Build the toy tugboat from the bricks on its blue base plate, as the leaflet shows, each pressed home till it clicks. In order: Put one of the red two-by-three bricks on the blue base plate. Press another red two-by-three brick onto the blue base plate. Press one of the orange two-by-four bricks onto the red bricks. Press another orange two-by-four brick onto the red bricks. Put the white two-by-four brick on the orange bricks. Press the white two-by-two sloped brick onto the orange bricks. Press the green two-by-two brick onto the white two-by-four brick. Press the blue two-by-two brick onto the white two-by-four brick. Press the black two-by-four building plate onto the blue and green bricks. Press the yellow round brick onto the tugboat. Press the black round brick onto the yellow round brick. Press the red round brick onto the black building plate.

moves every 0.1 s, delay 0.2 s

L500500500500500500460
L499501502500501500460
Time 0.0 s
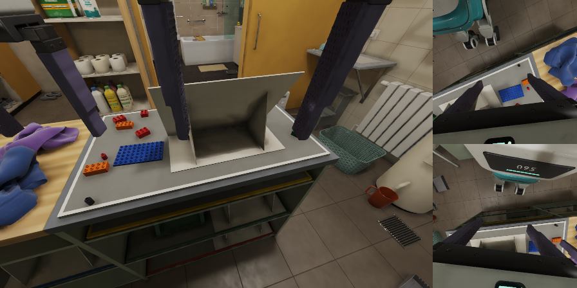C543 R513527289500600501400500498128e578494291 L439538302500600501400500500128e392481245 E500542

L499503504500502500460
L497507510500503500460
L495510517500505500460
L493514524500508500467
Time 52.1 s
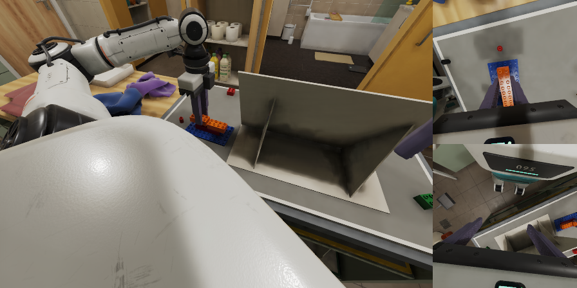C549 R556525259500600501441500581128e596493207 L490589360501600500542500591031e419536342 E554549

hold
hold
hold
L500501501
hold
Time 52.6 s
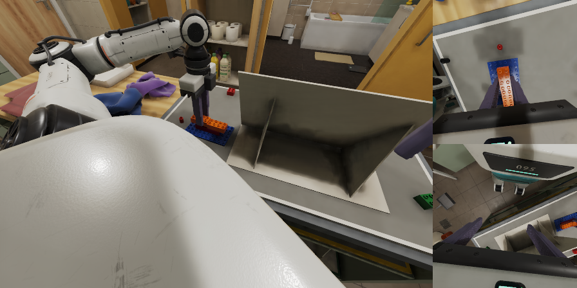C549 R556525259500600501441500581128e596493207 L491589360501600500542500591031e419535342 E554549

L499502500
hold
hold
hold
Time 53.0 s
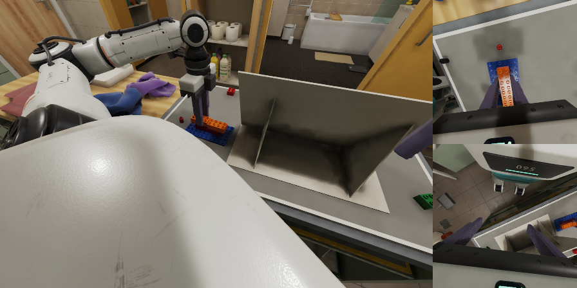C549 R556525259500600501441500581128e596493207 L491590360501600500542499591031e419536342 E554549

L500501500
L500502500
L500504500
L500505500
L500506500
L500508500
L500509500
L500510500
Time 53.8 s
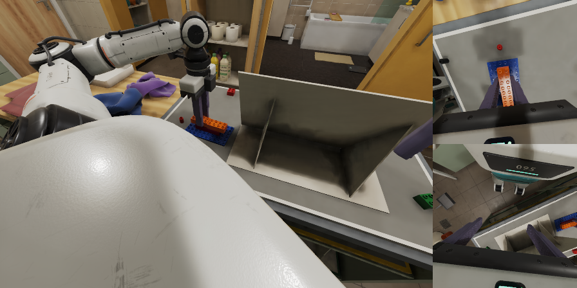C549 R556525259500600501441500581128e596493207 L491590360501600501542499591031e419536342 E554549

hold
hold
L500505500
L500503500
L500502500
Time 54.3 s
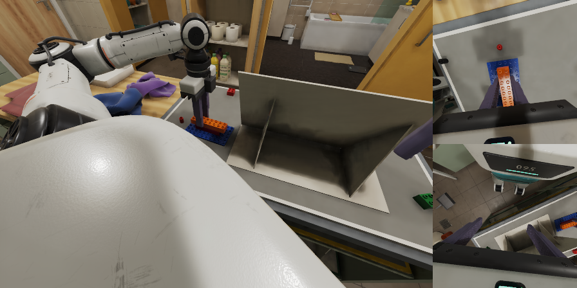C549 R556525259500600501441500581128e596493207 L491591360501600501542499591031e419536342 E554549

L500500500
L500499500
L500498500
hold
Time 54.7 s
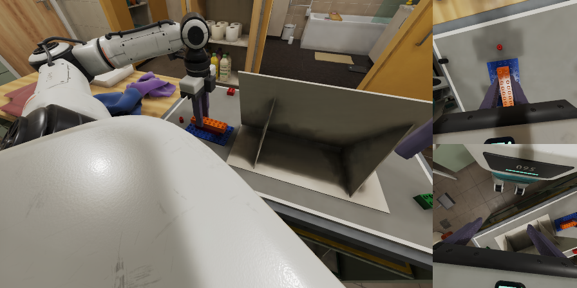C549 R556525259500600501441500581128e596493207 L491590360501600500542499591031e419536342 E554549

hold
hold
L500501500
L500502500500501500518
hold
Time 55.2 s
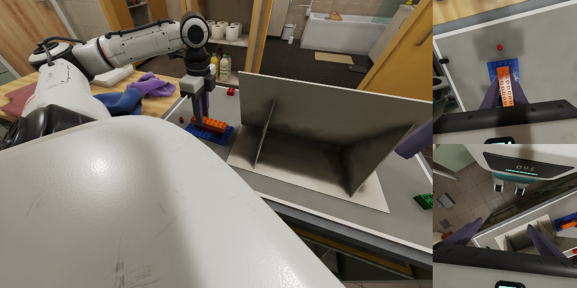C549 R556525259500600501441500581128e596493207 L491590360501600500542500591031e419536342 E554549

L501501500500500500500
hold
L500500500
hold
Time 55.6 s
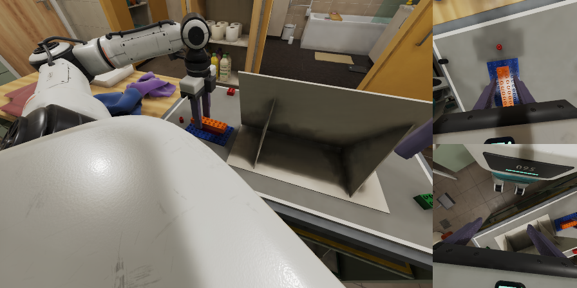C549 R556525259500600501441500581128e596493207 L491591360501600500542500591049e419536342 E554549

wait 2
L500497500
L500492500
L500485500
L500478500500499500500
L500470503500496500500
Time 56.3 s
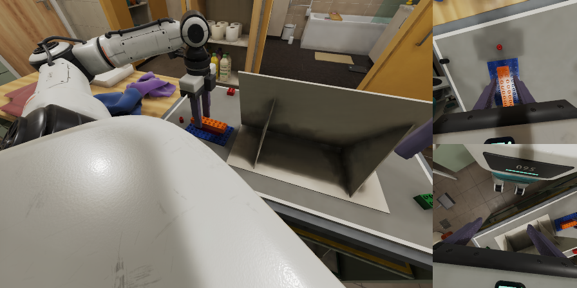C549 R556525259500600501441500581128e596493207 L491589360501600500542500591049e419536342 E554549

L500465507500492500500
L501467509500487500500
L501471511500484501500
L501474512500484501500
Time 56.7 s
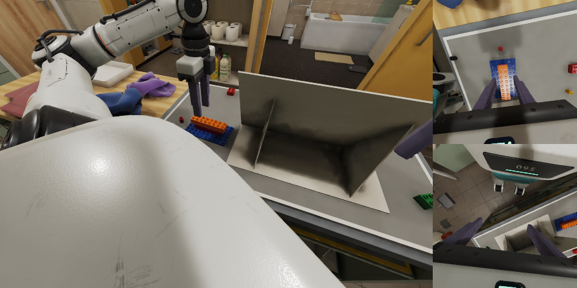C549 R556525259500600501441500581128e596493207 L491577361502600500537499593049e422533344 E554549

L501474512500484500500
L501474512500484500500
L501475512500484500500e508482502
L502475512500484500500
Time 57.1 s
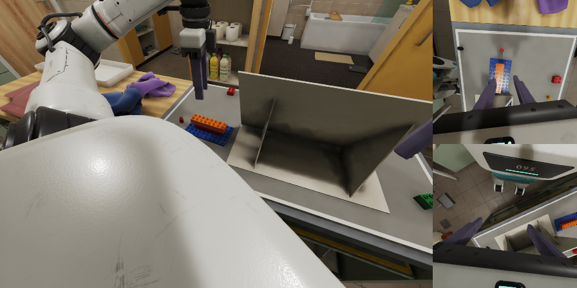C549 R556525259500600501441500581128e596493207 L491563367501600500510499600049e427526347 E554549

L502474512500483500500e507475499
L501475512500483500500
L500474512501484500500e506475496
L500475511500484500500
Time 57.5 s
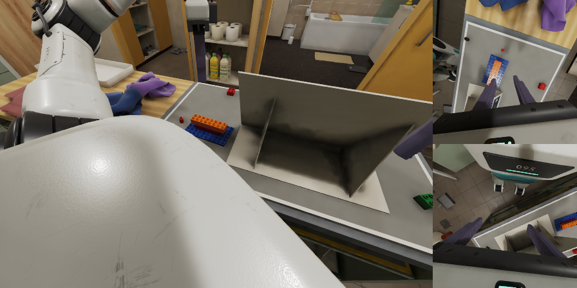C549 R556525259500600501441500581128e596493207 L492552372501600500485500599049e430516346 E554549

L501475511500484500500e508475495
L501479510501487500500
L501483508501490500500
L501490505500493500500e505487497
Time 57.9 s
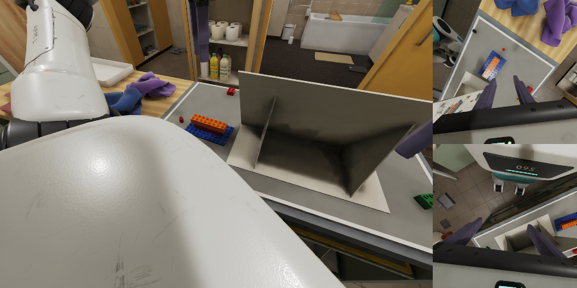C549 R556525259500600501441500581128e596493207 L492540377501600500461500592049e434505345 E554549

L500494503500496500500
L500497502500498500500
hold
hold
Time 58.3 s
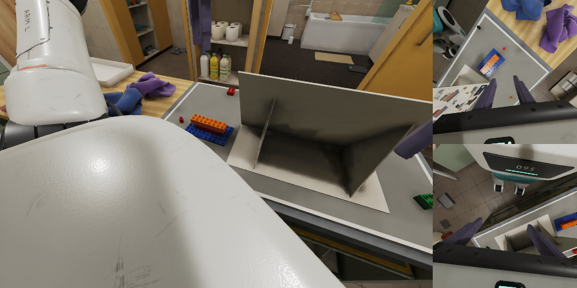C549 R556525259500600501441500581128e596493207 L492536379501600501453500588049e435502344 E554549

hold
hold
Le498491494
Le497483489
Le497480488
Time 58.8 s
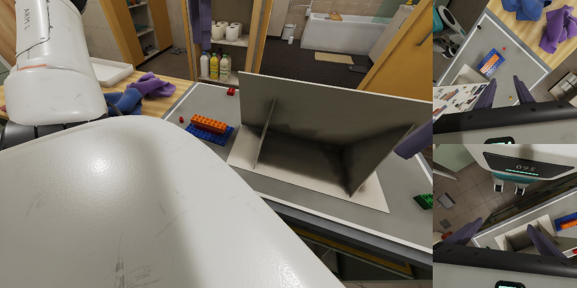C549 R556525259500600501441500581128e596493207 L493536379501600500453500588049e435500343 E554549

Le499479487
Le500478485
Le502477484
Le504476483
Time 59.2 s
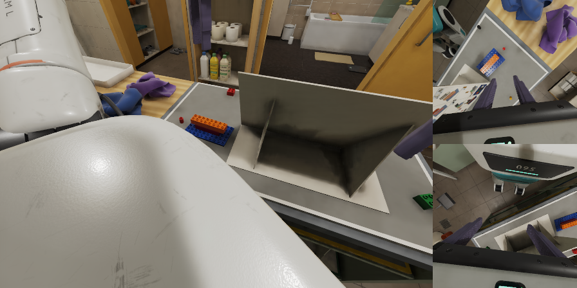C549 R556525259500600501441500581128e596493207 L493536379501600500453500588049e435491337 E554549

Le506476482
Le509476481
Le511476481
Le513477481
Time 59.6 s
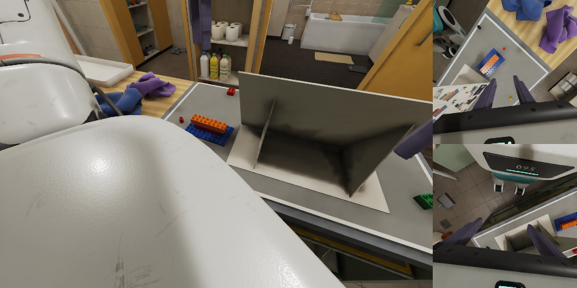C549 R556525259500600501441500581128e596493207 L492536379501600500453500588049e437481329 E554549

Le511483485
hold
hold
hold
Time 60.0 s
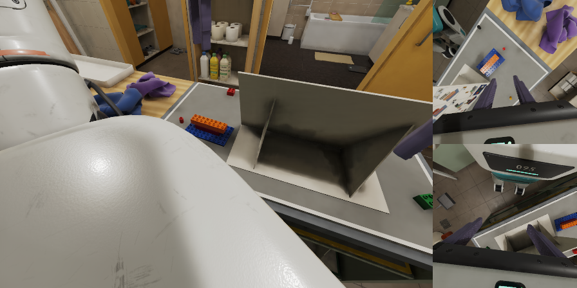C549 R556525259500600501441500581128e596493207 L492536379501600501453500588049e442474324 E554549

R500499500 L500499500
R500494500e499493499 L500493499e500494499
R500486500e499484499 L500486500e500485499
R500478500e500479500 L500478500e500479499
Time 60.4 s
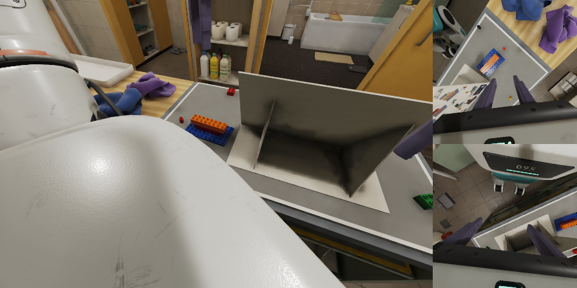C549 R556525259500600501441500581128e596493207 L493536379501600500453500588049e442474324 E554549

R500474500e499477501 L500474500e501478500
R500475500e498477501 L500475500e501479499
R500479500e499479500 L500479500e500480500
R500481500e500480500 L500481500e499480500
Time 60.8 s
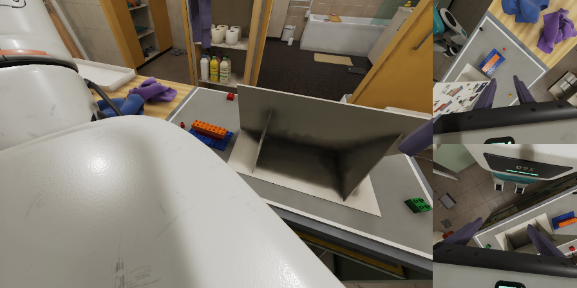C549 R556523259500600501441500581128e595490207 L493535379501600500453500588049e442472323 E554549

R500483500e501481500 L500483500e499480500
R500489500e502486499 L500489500e498483500
hold
R500500500
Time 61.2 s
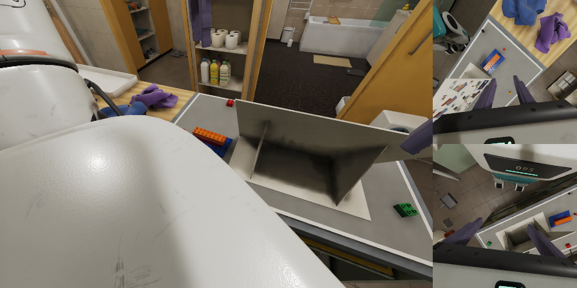C549 R556524259500600501441500581128e595492207 L492535379501600500453500588049e442473323 E554549

hold
hold
hold
B500500498
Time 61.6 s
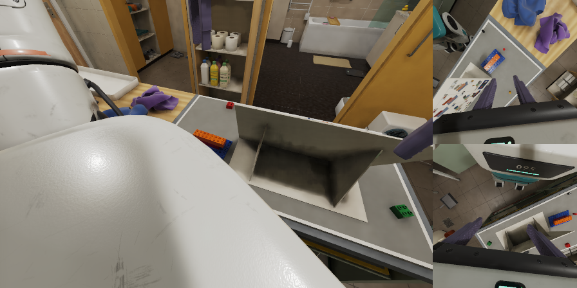C549 R556525259500600501441500581128e596492207 L493536379501600500453500588049e442474323 E554549

B500500492
B500500481
B500500470
R501500499 L501500500 B500500461
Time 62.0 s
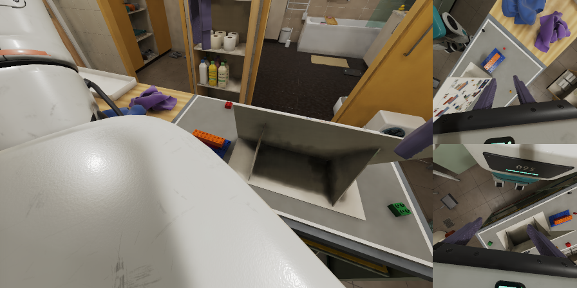C549 R556525259500600501441500581128e596492207 L493536379501600500453500588049e442474323 E554549

L501500500 B500500452
L501500500 B500500443
B500500436
B500500431
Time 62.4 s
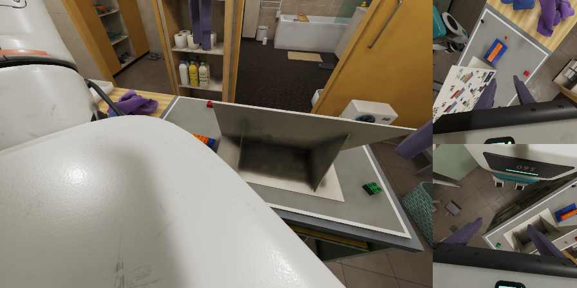C549 R556525259500600501441500581128e596492207 L493536379501600500453500588049e442474324 E554549

L501499500 B500500427
B500500423
B500500421
B500500421
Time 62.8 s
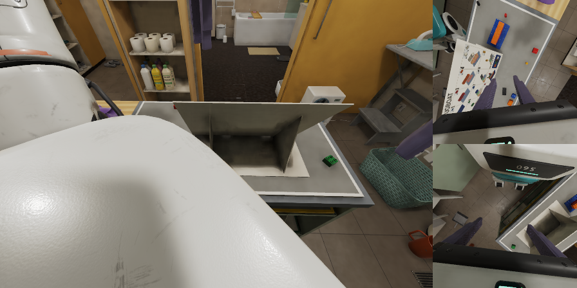C549 R556525259500600501441500581128e596492210 L493536379501600500453500588049e439474322 E554549

R500500499 B500500422
L500500500 B500500424
B500500428
B500500434
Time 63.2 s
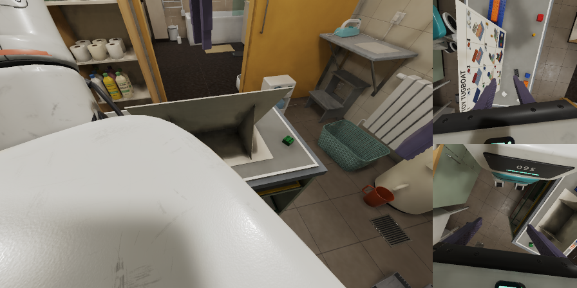C549 R556525258500600501441500581128e596492207 L493536379501600500453500588049e443474324 E554549

B500500441
L499500500 B500500448
B500500456
L499500500 B500500466
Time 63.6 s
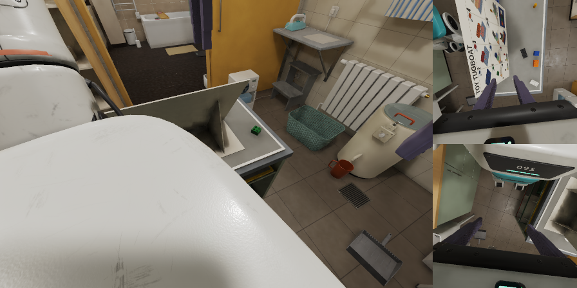C549 R556525258500600501441500581128e596492209 L493536379501600500453500588049e441474323 E554549

R500500501 B500500476
B500500486
R499500501 L498500500 B501500495
B507500500
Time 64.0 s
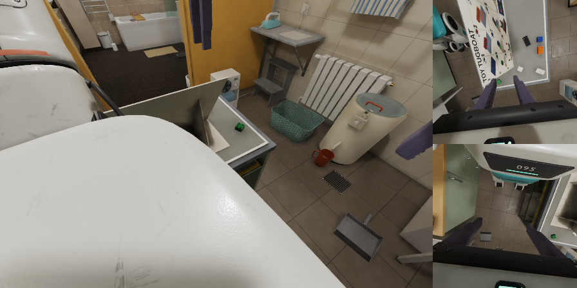C549 R556525259500600501441499581128e596492207 L493536379501600500453500588049e442474323 E554549

B517500501
B528500500
L503502502 B537500500
B545500500
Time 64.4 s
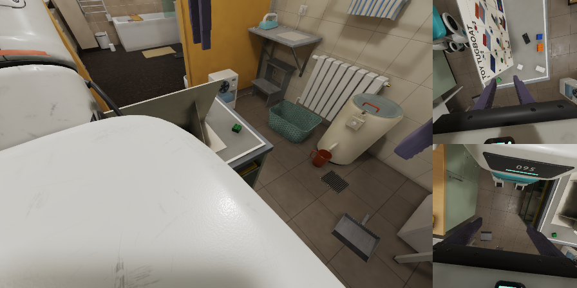C549 R556525259501600501441500581128e595492206 L493536379501600501453500588049e441474323 E554549

B552500500
B558500500
B562500501
B565500501
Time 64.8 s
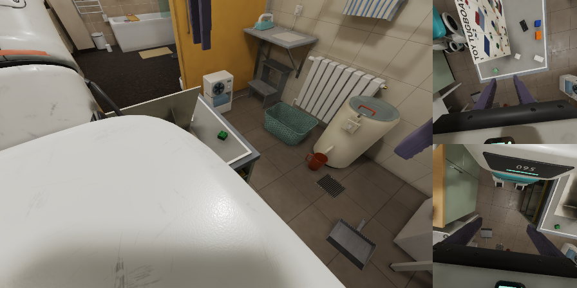C549 R556525259501600501441500581128e593492205 L493536379501600501453500588049e440474322 E554549

B567500500
B568500500
B566500500
B563500501
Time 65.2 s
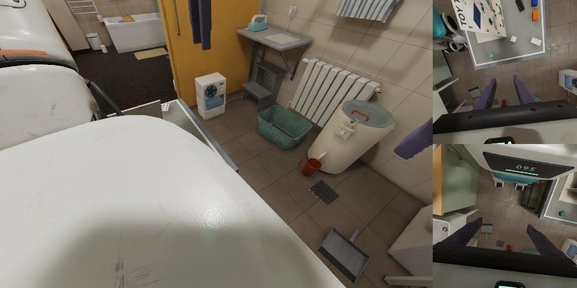C549 R556525259500600501441500581128e593492205 L493536379501600500453500588049e439474321 E554549

B559500501
B553500500
B546500500
B538500500
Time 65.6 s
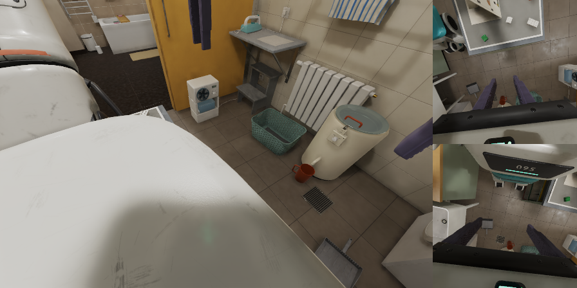C549 R556525259500600500441500581128e595492207 L492536379501600500453500588049e442474323 E554549

B530500500
B520500500
B510500500
B502500504
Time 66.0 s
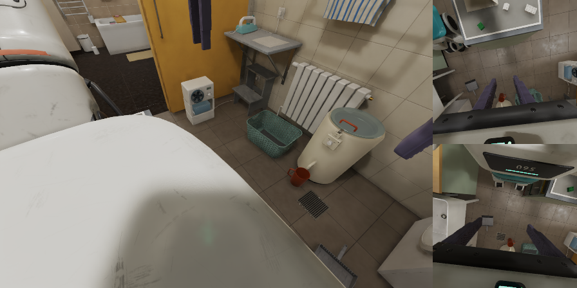C549 R556525259500600500441500581128e594492206 L492536379501600500453500588049e441474323 E554549

B499500513
B500500526
L499500501 B501500539
R500500502 B501500551
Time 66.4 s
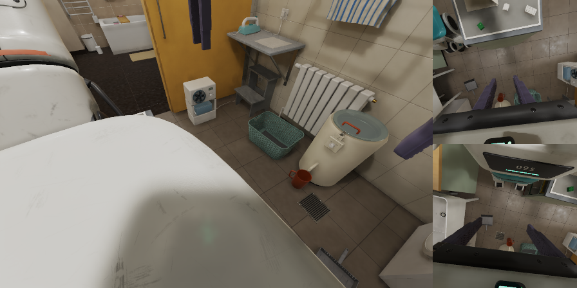C549 R556525259500600501441500581128e596492207 L492536379501600501453500588049e442474324 E554549

L498500500 B500500560
B500500567
B500500572
B500500574
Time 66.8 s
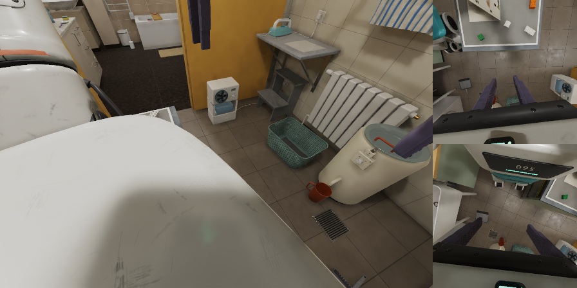C549 R556525259500600501441500581128e596492207 L492536379501600501453500588049e441474324 E554549

B500500575
B500500573
B500500568
B500500561
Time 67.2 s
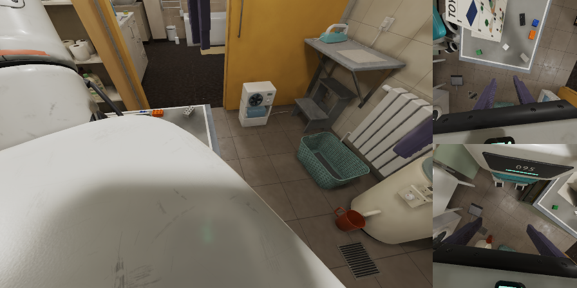C549 R556525259500600500441500581128e595492204 L492536379501600500453500588049e444474325 E554549

B500500553
B500500543
B500500531
L501500500 B500500517
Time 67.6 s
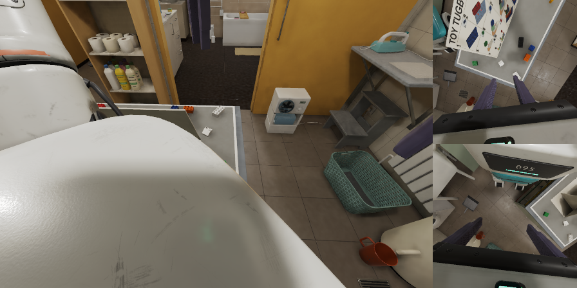C549 R556525259500600500441500581128e596492207 L492536379501600500453500588049e441474323 E554549

R501500499 L502500500
hold
hold
L500500500
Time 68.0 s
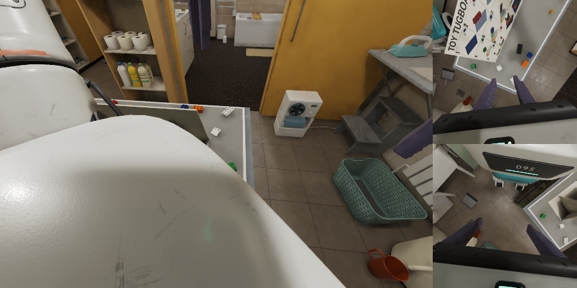C549 R556525259500600501441500581128e595492207 L492536379501600500453500588049e442474324 E554549

hold
hold
L502503501500499500500
L503507503e499506507
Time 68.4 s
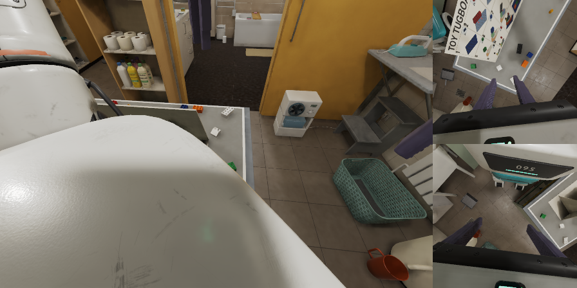C549 R556525259500600501441500581128e596492207 L492536379501600500453500588049e442474324 E554549

L505514506500497500500e498511513
L507521509500495500500e499514517
L512529512500494500500e501520522
L515535515500493500500e505522524
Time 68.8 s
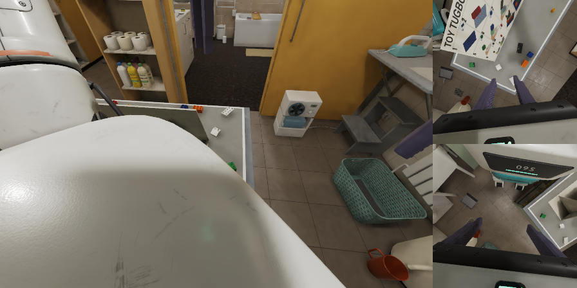C549 R556525259500600501441500581128e596492207 L495542381501600500449500586049e442478328 E554549

L515537517500492500500
L515537517500492499500
L515537516500493499500
L515537517501493499500
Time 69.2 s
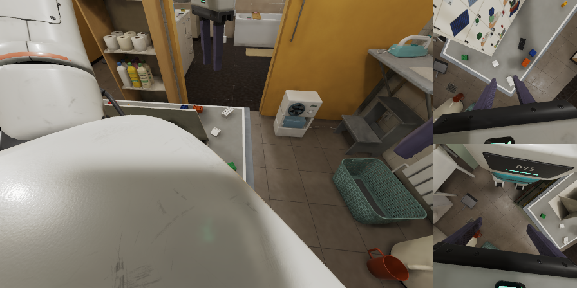C549 R556525259500600501441500581128e596492207 L500556387500600500440500580049e445484336 E554549

L516537517501492499500
L515537517501492500500
L515537517501492500500e526513511
L516537516500492499500e523519513
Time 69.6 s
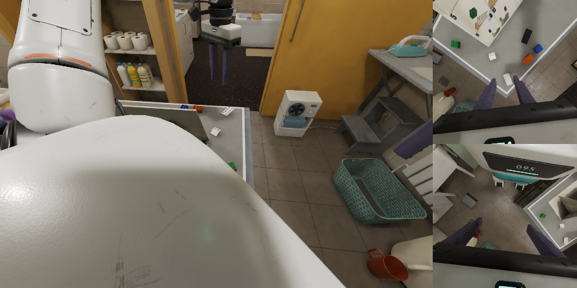C549 R556525259500600501441500581128e596492207 L507572394501600500432500573049e453490342 E554549

L516537516500492499500
L514537517501493500500
L511538514501494500500
L509538510501495499500
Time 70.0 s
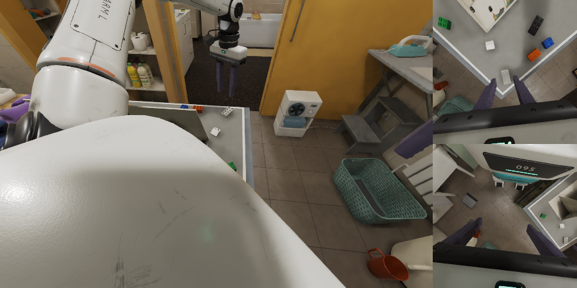C549 R556525259500600501441500581128e596492207 L514591402500600500423500563049e467501349 E554549

L505534506
L502527502
L501518500
L500511500
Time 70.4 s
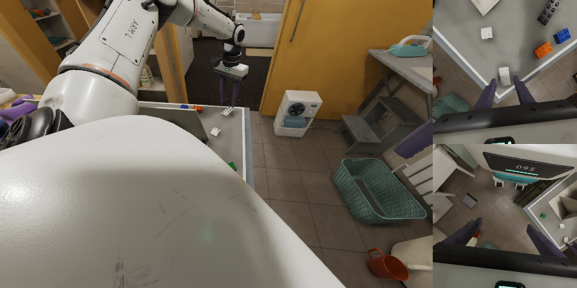C549 R556525259500600501441500581128e596492207 L517606405500600500420500560049e472509352 E554549

hold
hold
hold
L500503500
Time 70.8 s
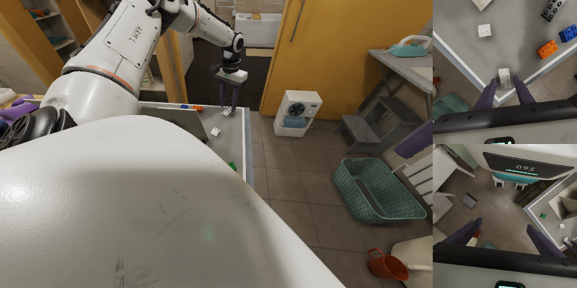C549 R556525259500600501441500581128e596492207 L517608405501600501420500560049e472510353 E554549

L500506500
L500509500
L500510500
L500510500
L500509500
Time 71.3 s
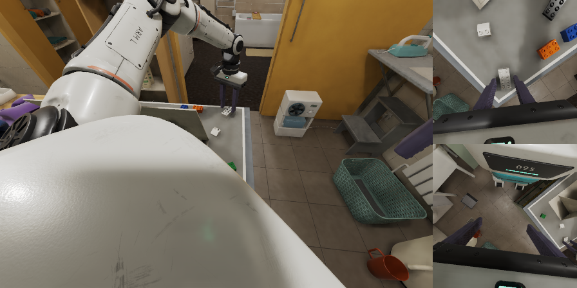C549 R556525259500600501441500581128e596492207 L516611405501600501420500560049e473512353 E554549

L500508500
L500505500
L500503500
hold
